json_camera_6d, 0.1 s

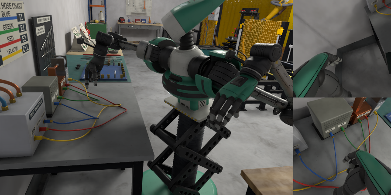R -262 -60 1016, 1 99 -12, -60 10 79, 56, tips 15 -1 125, 15 95 126, 7 43 74, -10 40 66, -21 39 60. L 232 62 648, -5 93 38, 85 -16 51, 96, tips 15 12 123, 21 -106 124, 4 -106 125, -13 -107 122, -28 -104 102. Base. Camera 520, 5 -93 -38
{"right": {"position": [-0.262, -0.060, 1.016], "rotation": [-0.798, -0.059, -0.600, -0.603, 0.100, 0.792], "gripper": 0.056, "thumb": [0.015, -0.001, 0.125], "index": [0.015, 0.095, 0.126], "middle": [0.007, 0.043, 0.074], "ring": [-0.010, 0.040, 0.066], "little": [-0.021, 0.039, 0.060]}, "left": {"position": [0.232, 0.062, 0.648], "rotation": [-0.528, -0.346, 0.776, 0.848, -0.157, 0.506], "gripper": 0.096, "thumb": [0.015, 0.012, 0.123], "index": [0.021, -0.106, 0.124], "middle": [0.004, -0.106, 0.125], "ring": [-0.013, -0.107, 0.122], "little": [-0.028, -0.104, 0.102]}, "base": [0.000, 0.000, 0.000]}

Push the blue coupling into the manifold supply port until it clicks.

{"right": {"position": [-0.259, -0.062, 1.019], "rotation": [-0.795, -0.050, -0.605, -0.607, 0.101, 0.788], "gripper": 0.071, "thumb": [0.015, -0.012, 0.123], "index": [0.015, 0.106, 0.124], "middle": [0.006, 0.043, 0.074], "ring": [-0.010, 0.040, 0.066], "little": [-0.021, 0.039, 0.060]}, "left": {"position": [0.232, 0.062, 0.647], "rotation": [-0.528, -0.345, 0.776, 0.848, -0.157, 0.507], "gripper": 0.096, "thumb": [0.015, 0.012, 0.123], "index": [0.021, -0.106, 0.124], "middle": [0.004, -0.106, 0.125], "ring": [-0.013, -0.107, 0.122], "little": [-0.028, -0.104, 0.102]}, "base": [0.000, 0.000, 0.000]}
